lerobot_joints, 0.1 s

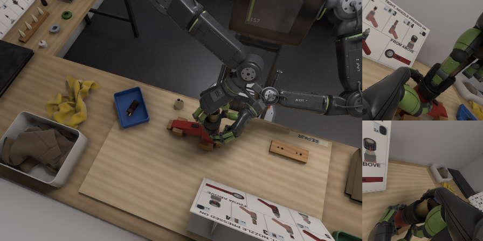R joints 118 13 -117 100 -94 91 -50, 489 -77 204, -1 0 -100, 66 -75 0, 66, tips 15 6 124, 24 87 125, 6 88 125, -10 41 66, -22 39 59. L joints 50 31 -81 113 -13 -47 151, 491 -68 127, 28 -90 -34, -96 -30 0, 53, tips 16 -14 124, 24 -81 126, 6 -82 125, -10 -43 56, -22 -42 51. Torso joints 407. Camera 857 -14 962, -38 -19 -91, -36 93 -4
{"right_j1.pos": 117.8, "right_j2.pos": 12.6, "right_j3.pos": -116.5, "right_j4.pos": 99.8, "right_j5.pos": -94.3, "right_j6.pos": 90.8, "right_j7.pos": -50.0, "right_grip.pos": 69, "right_thumb_x.pos": 15.2, "right_thumb_y.pos": 5.8, "right_thumb_z.pos": 124.3, "right_index_x.pos": 23.8, "right_index_y.pos": 87.1, "right_index_z.pos": 125.3, "right_middle_x.pos": 6.5, "right_middle_y.pos": 87.5, "right_middle_z.pos": 125.2, "right_ring_x.pos": -9.7, "right_ring_y.pos": 40.5, "right_ring_z.pos": 66.0, "right_little_x.pos": -21.6, "right_little_y.pos": 39.4, "right_little_z.pos": 59.0, "left_j1.pos": 50.4, "left_j2.pos": 30.9, "left_j3.pos": -81.2, "left_j4.pos": 112.5, "left_j5.pos": -12.8, "left_j6.pos": -47.1, "left_j7.pos": 150.7, "left_grip.pos": 55, "left_thumb_x.pos": 15.7, "left_thumb_y.pos": -13.7, "left_thumb_z.pos": 124.2, "left_index_x.pos": 23.8, "left_index_y.pos": -80.5, "left_index_z.pos": 125.8, "left_middle_x.pos": 5.8, "left_middle_y.pos": -82.4, "left_middle_z.pos": 124.8, "left_ring_x.pos": -9.8, "left_ring_y.pos": -43.1, "left_ring_z.pos": 55.7, "left_little_x.pos": -21.9, "left_little_y.pos": -41.5, "left_little_z.pos": 50.8, "t1.pos": 406.5}

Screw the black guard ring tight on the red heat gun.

{"right_j1.pos": 118.7, "right_j2.pos": 20.9, "right_j3.pos": -116.5, "right_j4.pos": 109.4, "right_j5.pos": -105.3, "right_j6.pos": 78.9, "right_j7.pos": -68.0, "right_grip.pos": 69, "right_thumb_x.pos": 15.0, "right_thumb_y.pos": 5.6, "right_thumb_z.pos": 124.3, "right_index_x.pos": 23.8, "right_index_y.pos": 86.9, "right_index_z.pos": 125.3, "right_middle_x.pos": 6.5, "right_middle_y.pos": 87.7, "right_middle_z.pos": 125.2, "right_ring_x.pos": -9.8, "right_ring_y.pos": 40.5, "right_ring_z.pos": 66.2, "right_little_x.pos": -21.3, "right_little_y.pos": 39.4, "right_little_z.pos": 58.4, "left_j1.pos": 50.3, "left_j2.pos": 30.9, "left_j3.pos": -81.2, "left_j4.pos": 112.6, "left_j5.pos": -12.9, "left_j6.pos": -47.1, "left_j7.pos": 150.8, "left_grip.pos": 40, "left_thumb_x.pos": 16.8, "left_thumb_y.pos": -34.0, "left_thumb_z.pos": 121.1, "left_index_x.pos": 22.8, "left_index_y.pos": -69.9, "left_index_z.pos": 124.6, "left_middle_x.pos": 5.9, "left_middle_y.pos": -71.4, "left_middle_z.pos": 122.5, "left_ring_x.pos": -9.9, "left_ring_y.pos": -43.3, "left_ring_z.pos": 55.5, "left_little_x.pos": -21.4, "left_little_y.pos": -41.1, "left_little_z.pos": 51.6, "t1.pos": 406.5}
